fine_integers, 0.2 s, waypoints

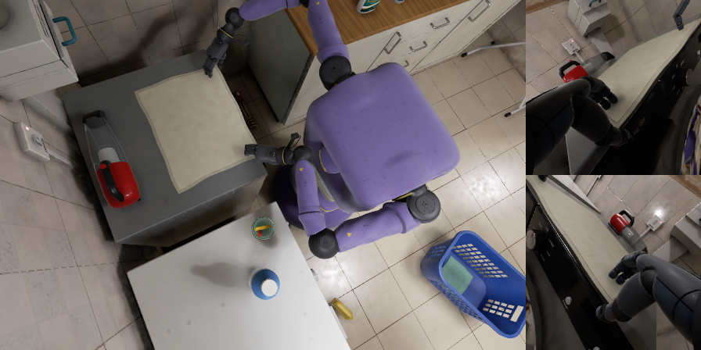R 444 -557 5, 27 12 -96, 85 43 30, 52, tips 17 7 106, 26 75 107, 7 75 107. L 447 -164 5, 19 -29 -94, -84 45 -31, 49, tips 17 -10 106, 26 -74 106, 7 -74 106. Camera 689 118 990, -22 -19 -96, -89 44 12
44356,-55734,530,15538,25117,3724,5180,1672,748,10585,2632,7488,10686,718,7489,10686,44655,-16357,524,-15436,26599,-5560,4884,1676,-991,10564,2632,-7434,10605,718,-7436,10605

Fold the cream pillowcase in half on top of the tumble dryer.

44200,-55678,199,15028,24301,5190,4843,1664,892,10585,2632,7300,10685,718,7389,10686,44340,-16478,51,-14751,26465,-7811,2575,1776,-2491,10364,2632,-6234,10505,718,-6736,10605
